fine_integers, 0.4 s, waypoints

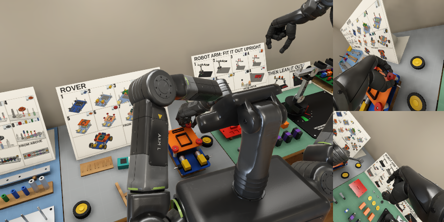R 461 -351 409, 0 0 -100, 91 42 0, 17, tips 15 24 124, 15 69 126, 6 44 74, -10 40 66, -21 40 59. L 483 -49 103, 0 0 -100, -58 -81 0, 19, tips 15 -28 124, 24 -61 126, 6 -62 125, -10 -40 63, -21 -40 56. Base. Camera -156 249 758, 73 -23 -64, -30 -95 0
46069,-35094,40906,-16894,-26454,-37,1727,1536,2423,12408,1541,6937,12568,650,4364,7382,-982,4003,6582,-2085,3957,5936,48314,-4933,10313,-29913,9560,22,1857,1485,-2809,12431,2406,-6115,12555,570,-6218,12510,-957,-4024,6252,-2067,-3952,5631,0,0,0

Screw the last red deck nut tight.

46070,-35075,40910,-16894,-26459,-28,1795,1579,2379,12465,1532,6842,12536,645,4373,7385,-988,4012,6582,-2104,3923,5995,48304,-4842,10299,-29324,11214,51,388,1589,-3645,12251,2307,-5583,12399,568,-5919,12386,-958,-4048,5838,-2065,-4011,5332,3,-2,-3
